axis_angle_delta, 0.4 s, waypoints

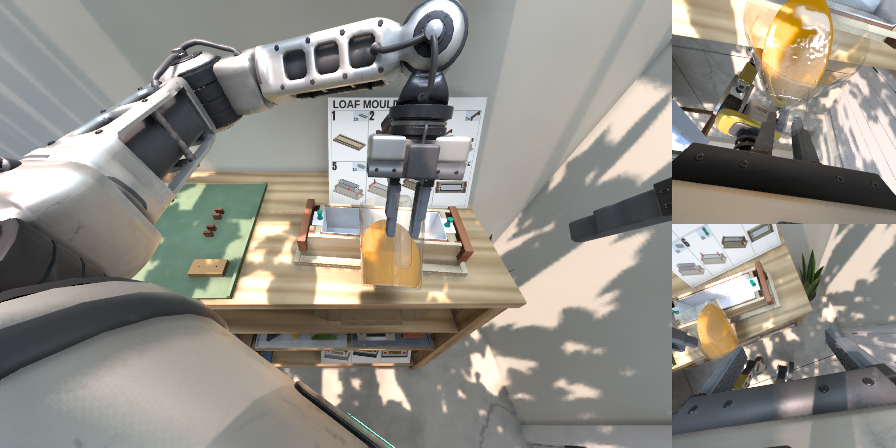R 370 -154 319, 38 14 -91, 35 -94 0, 110. L 336 62 242, -37 -19 -91, 43 -90 2, 22. Base. Head 30 48. Camera 108 39 481, 58 34 -74, 50 -87 0

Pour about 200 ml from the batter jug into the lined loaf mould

right position: 0.0 0.0 0.0
left position: 1.0 0.4 1.3; rotation: -0.40 0.92 0.00 4.6; gripper: 0.0
base: 0.0 0.0 0.0
